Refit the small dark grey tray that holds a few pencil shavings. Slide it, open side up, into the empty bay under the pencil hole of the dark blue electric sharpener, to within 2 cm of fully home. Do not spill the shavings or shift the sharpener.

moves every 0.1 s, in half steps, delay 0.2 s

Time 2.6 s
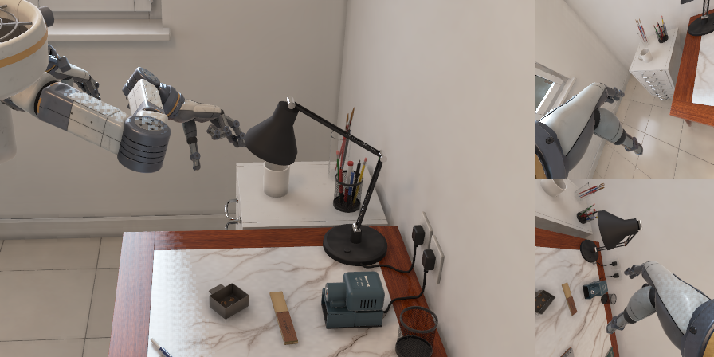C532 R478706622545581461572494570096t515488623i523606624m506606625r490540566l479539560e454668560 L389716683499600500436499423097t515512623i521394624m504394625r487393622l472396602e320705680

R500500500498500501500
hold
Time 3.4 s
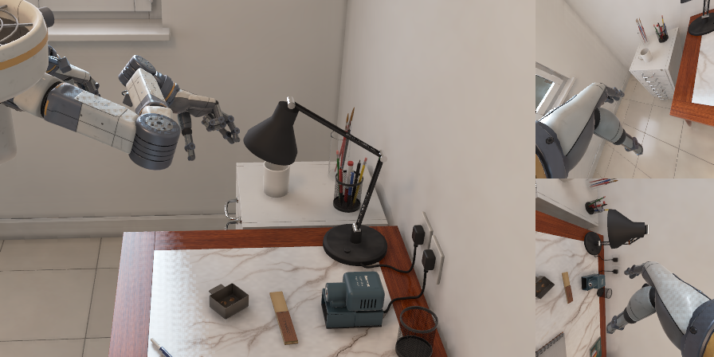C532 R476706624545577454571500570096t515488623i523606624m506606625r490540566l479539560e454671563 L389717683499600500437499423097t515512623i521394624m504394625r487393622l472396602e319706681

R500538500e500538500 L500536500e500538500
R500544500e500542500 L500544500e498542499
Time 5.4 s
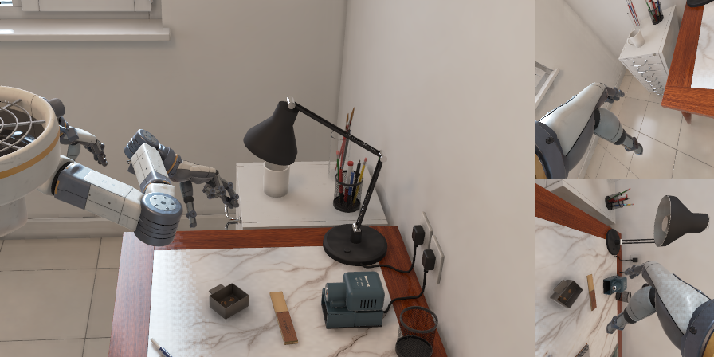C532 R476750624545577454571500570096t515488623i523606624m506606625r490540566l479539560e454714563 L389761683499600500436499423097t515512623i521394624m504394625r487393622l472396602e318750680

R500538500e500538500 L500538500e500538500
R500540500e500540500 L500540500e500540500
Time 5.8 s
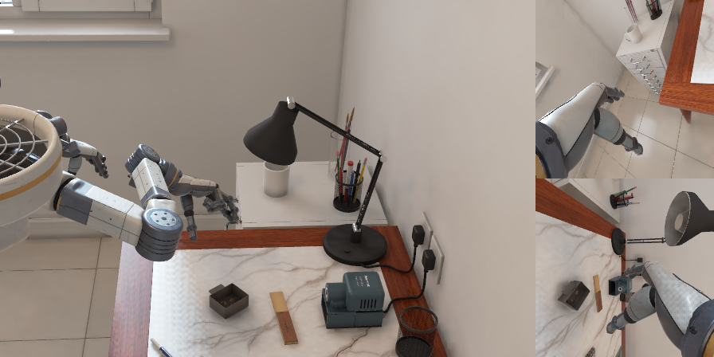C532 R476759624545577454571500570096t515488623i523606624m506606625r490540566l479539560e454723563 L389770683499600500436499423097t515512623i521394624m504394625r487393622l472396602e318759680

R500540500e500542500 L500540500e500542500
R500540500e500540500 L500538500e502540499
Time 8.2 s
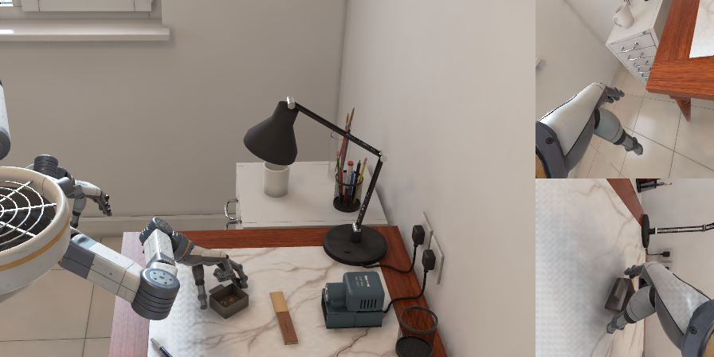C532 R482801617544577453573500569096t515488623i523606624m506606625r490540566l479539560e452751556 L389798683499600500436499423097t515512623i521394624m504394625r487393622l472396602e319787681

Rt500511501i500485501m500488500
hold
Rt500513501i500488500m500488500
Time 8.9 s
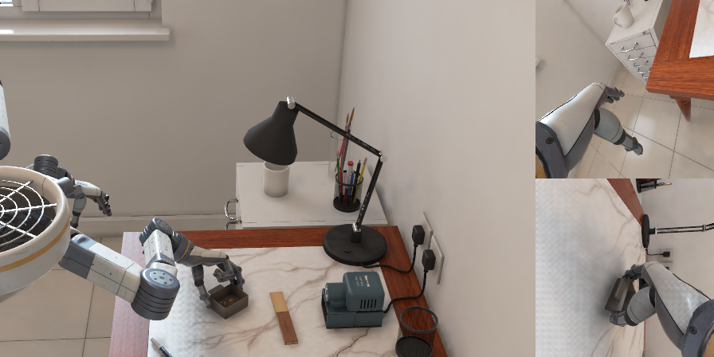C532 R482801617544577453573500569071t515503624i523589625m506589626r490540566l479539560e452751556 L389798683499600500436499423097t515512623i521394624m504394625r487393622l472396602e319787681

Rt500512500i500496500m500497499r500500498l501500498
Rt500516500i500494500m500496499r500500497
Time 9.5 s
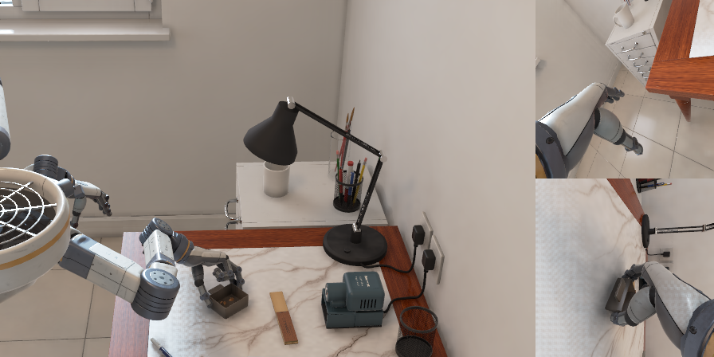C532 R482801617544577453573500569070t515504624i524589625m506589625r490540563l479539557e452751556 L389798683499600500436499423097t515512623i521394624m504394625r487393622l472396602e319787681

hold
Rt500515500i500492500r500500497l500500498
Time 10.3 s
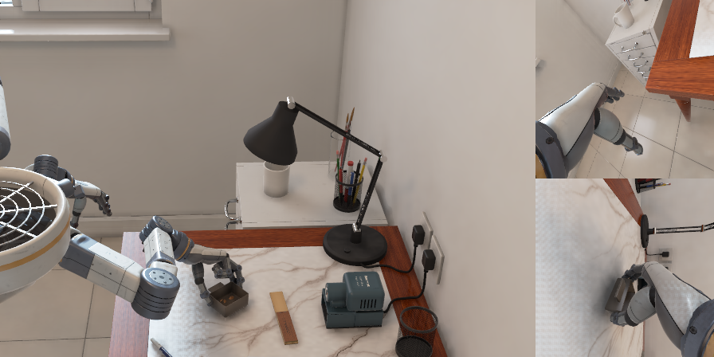C532 R483797617544577453572500569070t515504624i524588625m506589625r490540557l479540552e452749556 L389798683499600500436499423097t515512623i521394624m504394625r487393622l472396602e319787681

R546422480500464500500
R563428473500452500500
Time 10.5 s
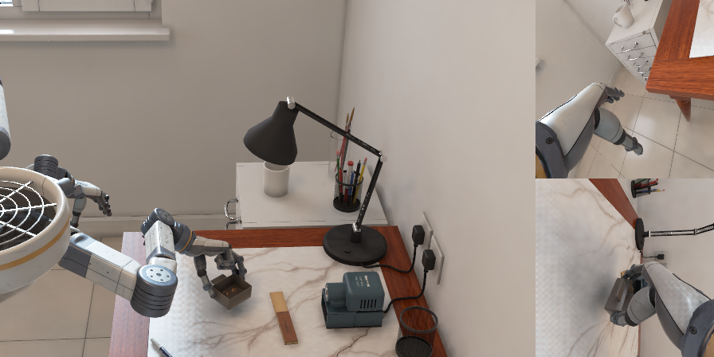C532 R485789616548577457567500575070t515504624i524588625m506589625r490540557l479540552e451744551 L389798683499600500436499423097t515512623i521394624m504394625r487393622l472396602e319787681

R574444468500448500500
R577460469501448502500r500502499l500501499
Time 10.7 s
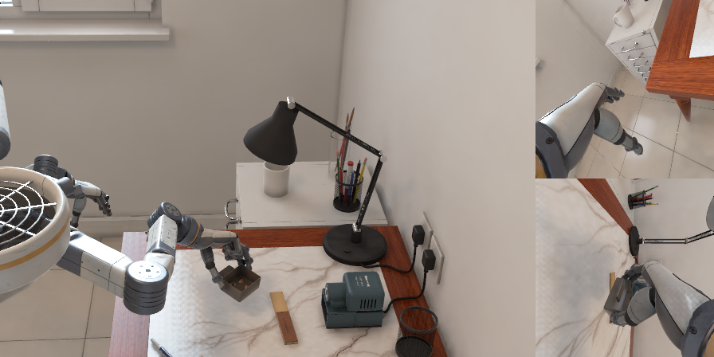C532 R492781613555577466552501585070t515504624i524588625m506589625r490542556l478541551e447734542 L389798683499600500436499423097t515512623i521394624m504394625r487393622l472396602e319787681

R571474473500454500500
R560486478502462499500
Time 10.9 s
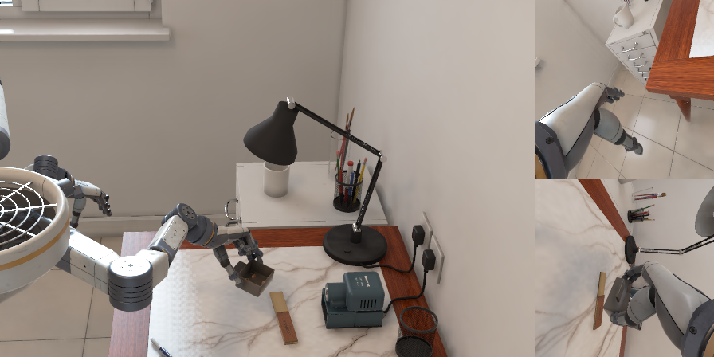C532 R501776610559577477535502594070t515504624i524588625m506589625r490542556l478541551e442727536 L389798683499600500437499423097t515512623i521394624m504394625r487393622l472396602e319787681

R555494481502466499500
R556496483502468499500
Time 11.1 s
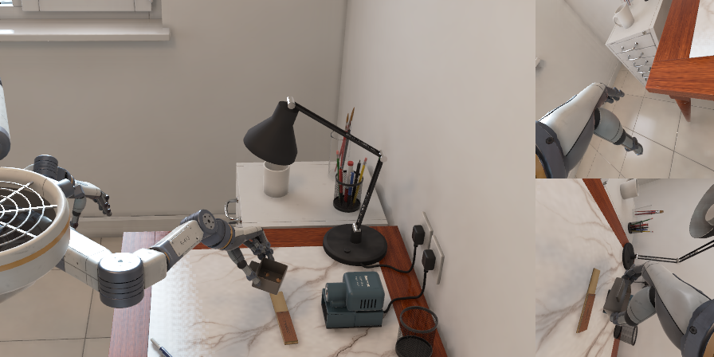C532 R507774608562577486521501598070t515504624i524588625m506589625r490543556l478542551e440725535 L389798683499600500437499423097t515512623i521394624m504394625r487393622l472396602e319787681

R555502488500470500500
R555506490499470498500
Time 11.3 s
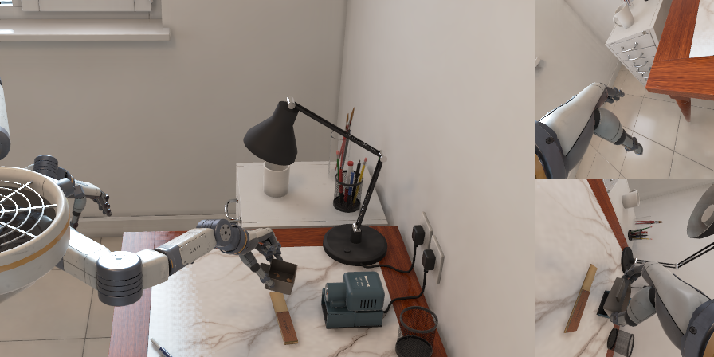C532 R513774606563577494509500600070t515504624i524588625m506589625r490543556l478542551e440725535 L389798683499600500436499423097t515512623i521394624m504394625r487393622l472396602e319787681

R547508496501474498500
R535508499502480499500
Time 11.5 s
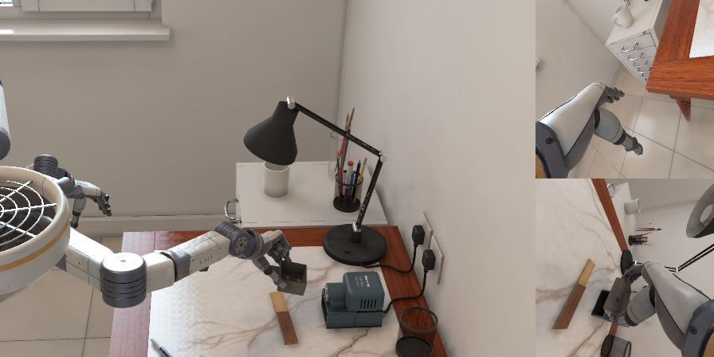C532 R520774605564577501498500600070t515504624i524588625m506589625r490543556l478542551e443728537 L389798683499600500436499423097t515512623i521394624m504394625r487393622l472396602e319787681

R519506501
hold
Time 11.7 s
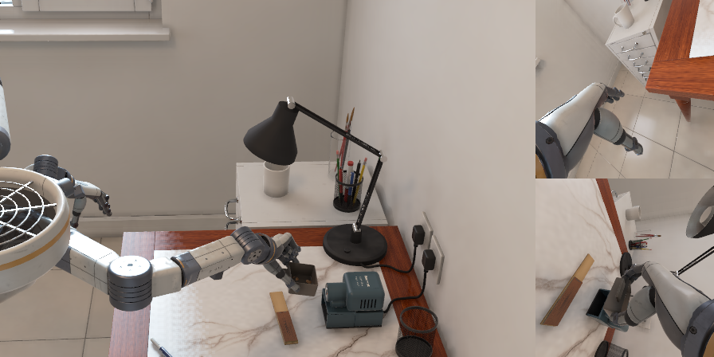C532 R524775605564577506490500600070t515504624i524588625m506589625r490543556l478542551e445731540 L389798683499600500436499423097t515512623i521394624m504394625r487393622l472396602e319787681

R500500500498500499500
hold
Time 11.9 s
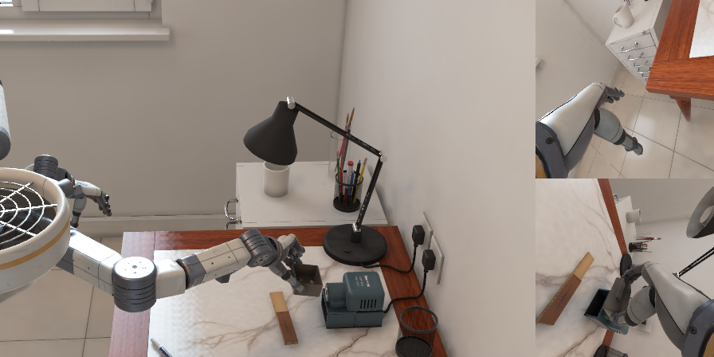C532 R525775605564577507489499599070t515504624i524588625m506589625r490543556l478542551e446732540 L389798683499600500436499423097t515512623i521394624m504394625r487393622l472396602e319787681

hold
R501524502501500496500
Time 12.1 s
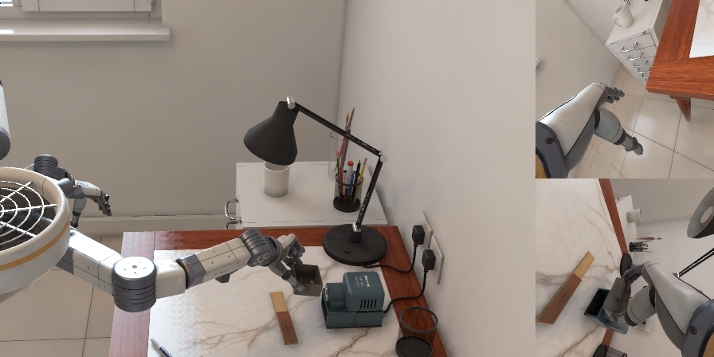C532 R525775605564577507489500599070t515504624i524588625m506589625r490543556l478542551e446732540 L389798683499600500437499423097t515512623i521394624m504394625r487393622l472396602e319787681

R501550502502500491500
R502566501502500485500
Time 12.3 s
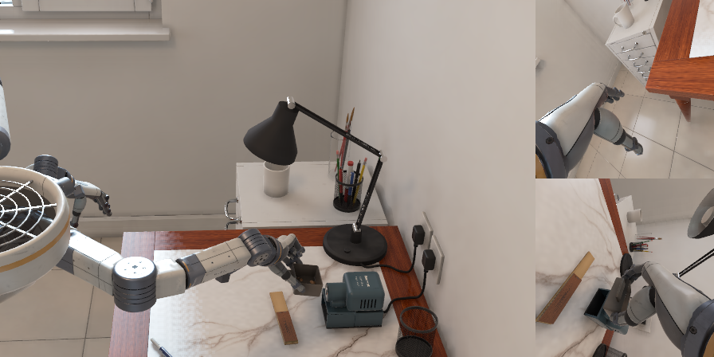C532 R525777605565576507489500599070t515504624i524588625m506589625r490543556l478542551e446732540 L389798683499600500437499423097t515512623i521394624m504394625r487393622l472396602e319787681

R502572501505502478500
R502564501505502480500
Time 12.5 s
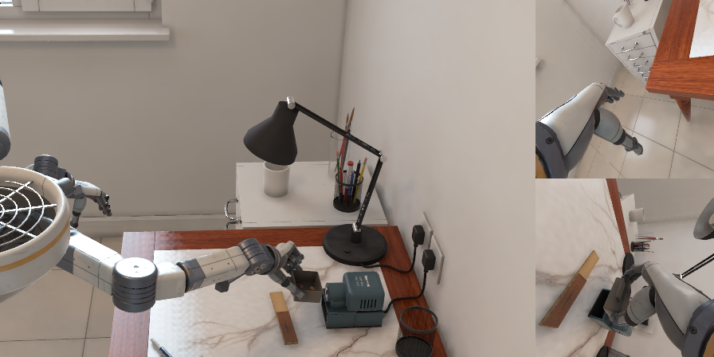C532 R525784605569572507489500599070t515504624i524588625m506589625r490543556l478542551e446733540 L389798683499600500437499423097t515512623i521394624m504394625r487393622l472396602e319787681

R504556499502502485500
R504542499
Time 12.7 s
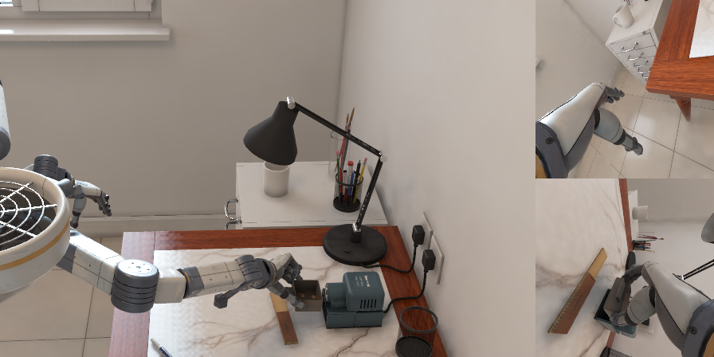C532 R526791606574566508490499600070t515504624i524588625m506589625r490543556l478542551e446734541 L389798683499600500436499423097t515512623i521394624m504394625r487393622l472396602e319787681

R504530499
R502514499
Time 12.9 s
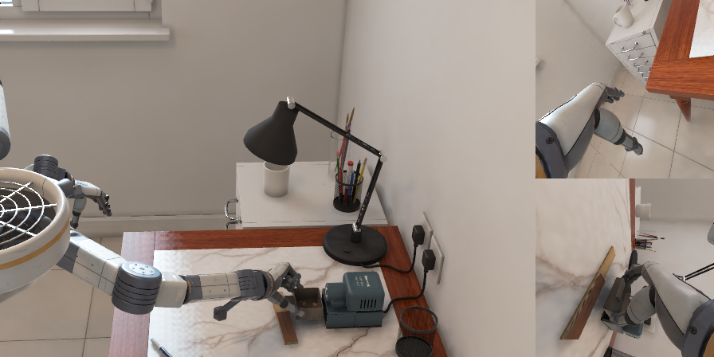C532 R527796605576564508491499600070t515504624i524588625m506589625r490543556l478542551e446736542 L389798683499600500436499423097t515512623i521394624m504394625r487393622l472396602e319787681

R501504502
R500500500
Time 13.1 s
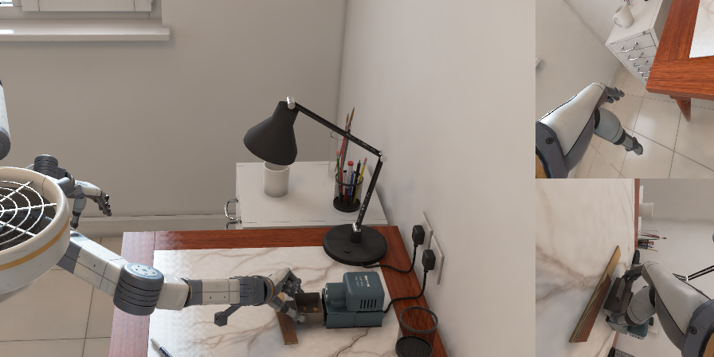C532 R527798605576564508491499600070t515504624i524588625m506589625r490543556l478542551e447737542 L389798683499600500436499423097t515512623i521394624m504394625r487393622l472396602e319787681

hold
hold
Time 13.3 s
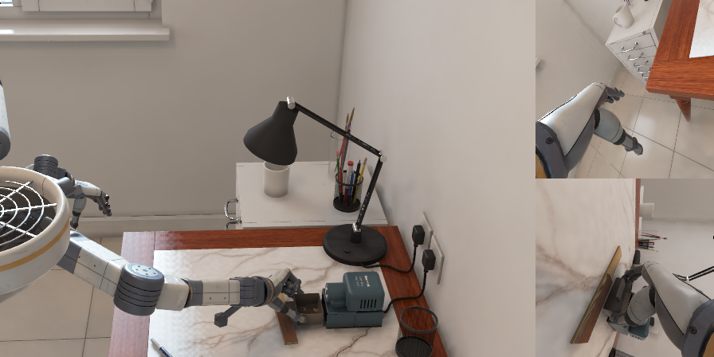C532 R527798606576564508491499600070t515504624i524588625m506589625r490543556l478542551e447737542 L389798683499600500436499423097t515512623i521394624m504394625r487393622l472396602e319787681

R502498499
R506498500
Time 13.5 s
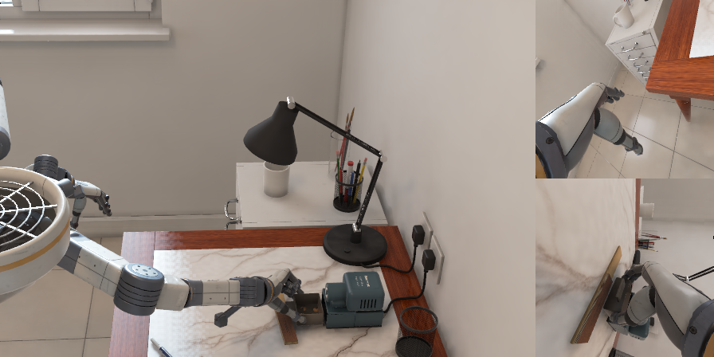C532 R527798605576564508491499600070t515504624i524588625m506589625r490543556l478542551e447737542 L389798683499600500437499423097t515512623i521394624m504394625r487393622l472396602e319787681

R513500501
R515500502
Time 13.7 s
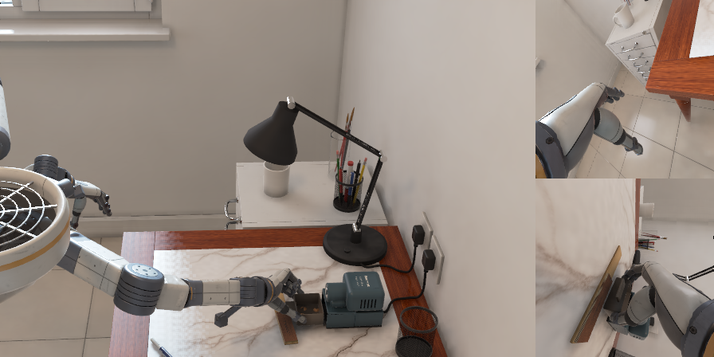C532 R528798605576564508491499600070t515504624i524588625m506589625r490543556l478542551e447737543 L389798683499600500437499423097t515512623i521394624m504394625r487393622l472396602e319787681

R511500501
hold
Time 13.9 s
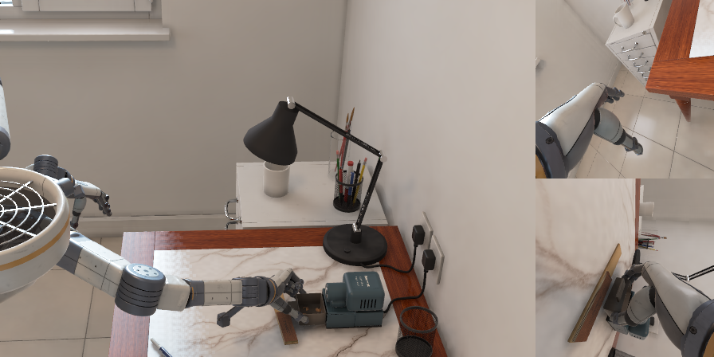C532 R529798606576564508491499600070t515504624i524588625m506589625r490543556l478542551e448738544 L389798683499600500437499423097t515512623i521394624m504394625r487393622l472396602e319787681

hold
R500500500
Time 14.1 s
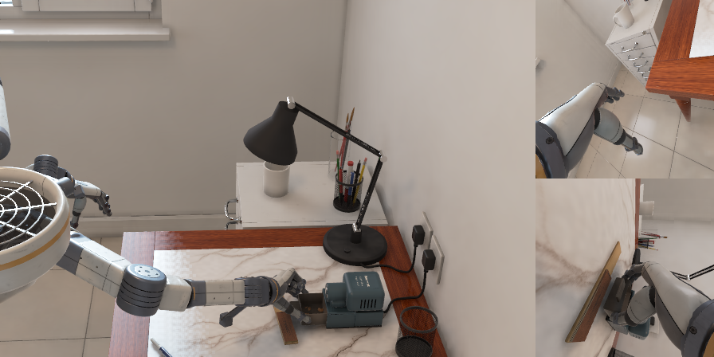C532 R530798606576564508490499600070t515504624i524588625m506589625r490543556l478542551e448738544 L389798683499600500437499423097t515512623i521394624m504394625r487393622l472396602e319787681

R502500499
R511500501
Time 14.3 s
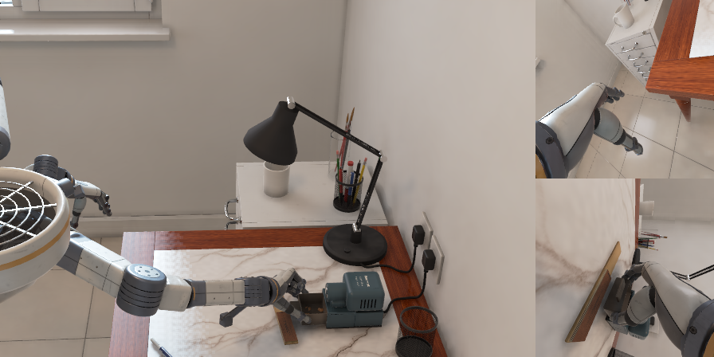C532 R530798606576564508490499600070t515504624i524588625m506589625r490543556l478542551e448738544 L389798683499600500437499423097t515512623i521394624m504394625r487393622l472396602e319787681

R519500503
R523500502
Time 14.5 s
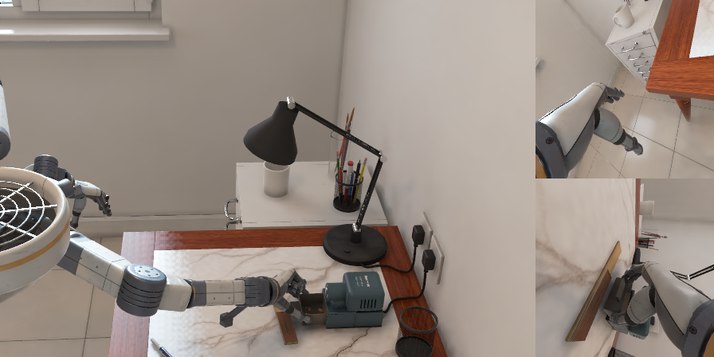C532 R531798606576564508490499600070t515504624i524588625m506589625r490543556l478542551e448739544 L389798683499600500437499423097t515512623i521394624m504394625r487393622l472396602e319787681

R523500502
R519502503
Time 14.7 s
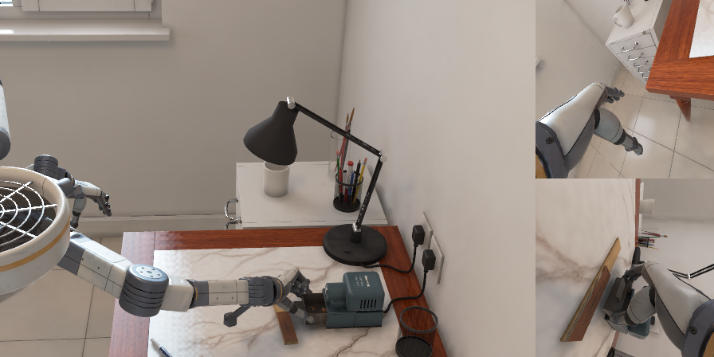C532 R533798606576564508491499600070t515504624i524588625m506589625r490543556l478542551e449740546 L389798683499600500437499423097t515512623i521394624m504394625r487393622l472396602e319787681

R515502502
hold
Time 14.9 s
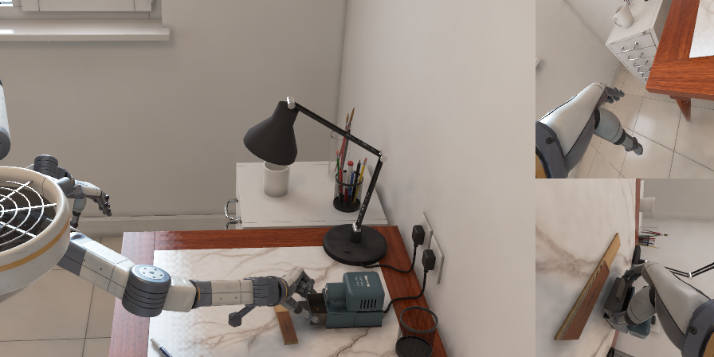C532 R535798606576564508490499600070t515504624i524588625m506589625r490543556l478542551e450742548 L389798683499600500436499423097t515512623i521394624m504394625r487393622l472396602e319787681

hold
R500500500
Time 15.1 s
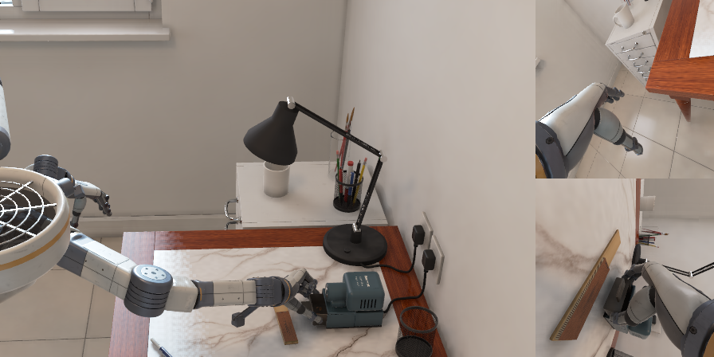C532 R536798606576564508491499600070t515504624i524588625m506589625r490543556l478542551e450743549 L389798683499600500436499423097t515512623i521394624m504394625r487393622l472396602e319787681

hold
Rt501511500i499494500m500495499
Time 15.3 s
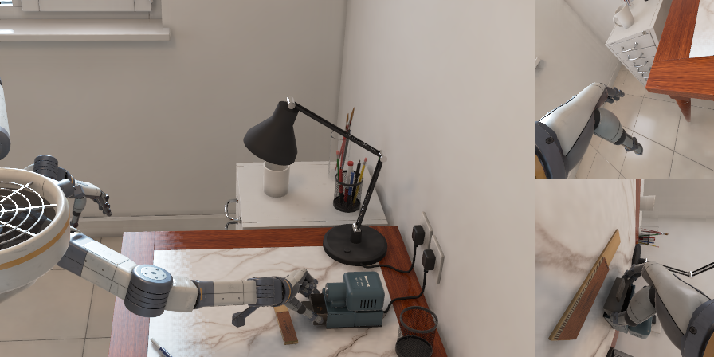C532 R536798606576564508491499600070t515504624i524588625m506589625r490543556l478542551e450743549 L389798683499600500436499423097t515512623i521394624m504394625r487393622l472396602e319787681

Rt500504500i500498500m500498500
Rt500499500i500501500m500501500
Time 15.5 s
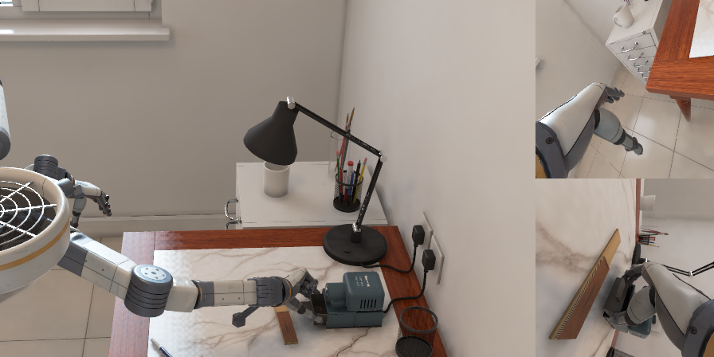C532 R537798606576564508491499600070t515504624i524588625m506589625r490543556l478542551e450743549 L389798683499600500437499423097t515512623i521394624m504394625r487393622l472396602e319787681

Rt500497500i500503500m500503500
Rt500495500i500505500m500505500
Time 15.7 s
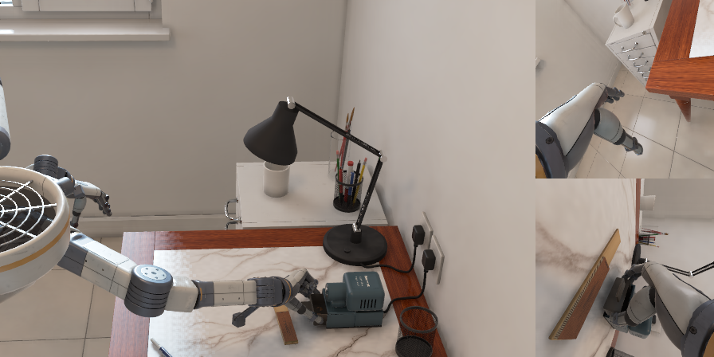C532 R537798606576564508491499600072t515503624i524589625m506589625r490543556l478542551e450743549 L389798683499600500437499423097t515512623i521394624m504394625r487393622l472396602e319787681

Rt500494500i500507500m500506500r500498504l500498504
Rt500497500i500505500l500499503
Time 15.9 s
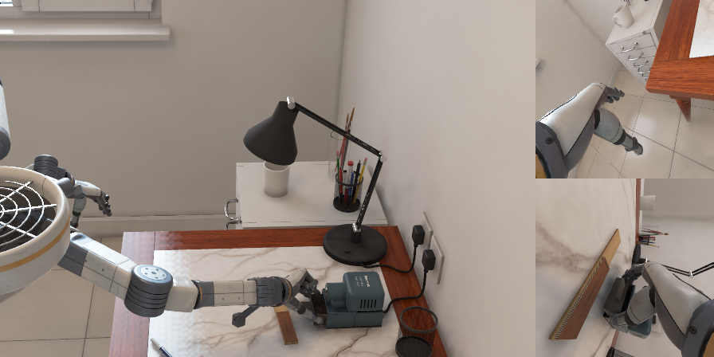C532 R536798606576564508491499600077t515500624i524592625m506592625r490543556l478542551e450743549 L389798683499600500437499423097t515512623i521394624m504394625r487393622l472396602e319787681

Ri500502500r500498507l501498505
R498500499t500501500r500499504
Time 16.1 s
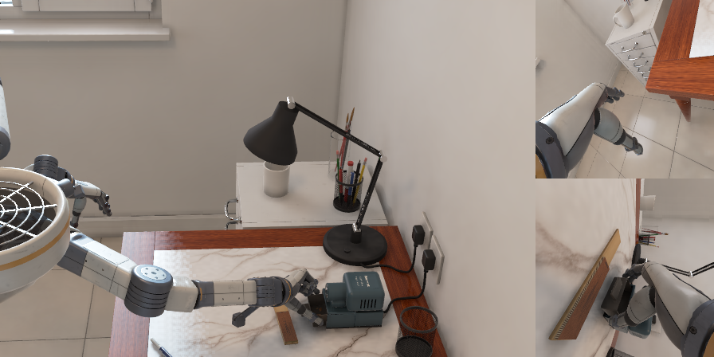C532 R536798606576564508491499600084t515497624i524596625m506595625r490542559l478540553e450743549 L389798683499600500437499423097t515512623i521394624m504394625r487393622l472396602e319787681

R479504497r500500504l500500502
R461506494499498502500r500500502l500500502
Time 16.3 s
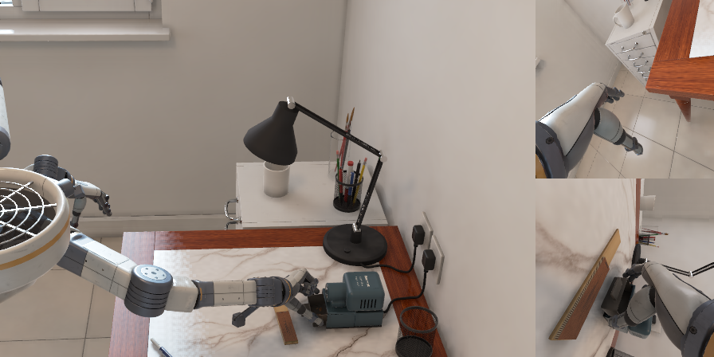C532 R536799606576564508490499600084t515497624i524596625m506596625r490541562l479539556e450743548 L389798683499600500436499423097t515512623i521394624m504394625r487393622l472396602e319787681

R461502494496488518500r500500502
R471500493495482535500r500500502l500500502
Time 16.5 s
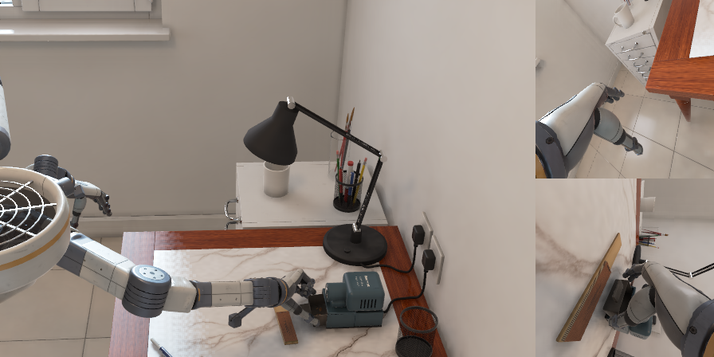C532 R532799606576565508490500599084t515498624i524596625m506596625r490541564l478540557e449740546 L389798683499600500436499423097t515512623i521394624m504394625r487393622l472396602e319787681

R484500494495488526500l500500502
R493502498497496511500
